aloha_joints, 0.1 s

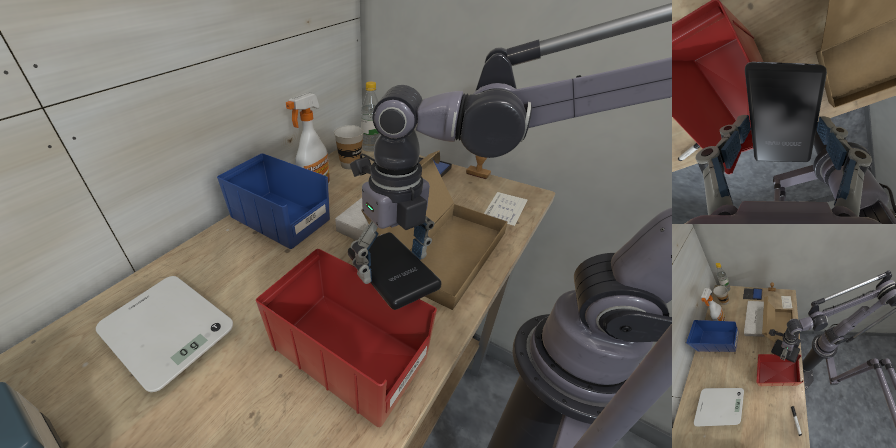R joints -17 -17 108 -1 90 41, 269 81 161, 0 -1 -100, -40 -92 1, 88. Camera 61 436 552, 53 -59 -61, -77 -63 -6
[-0.304, -0.300, 1.890, -0.013, 1.571, 0.714, 0.83]

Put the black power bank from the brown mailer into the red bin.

[-0.394, -0.222, 1.905, -0.012, 1.571, 0.647, 0.74]
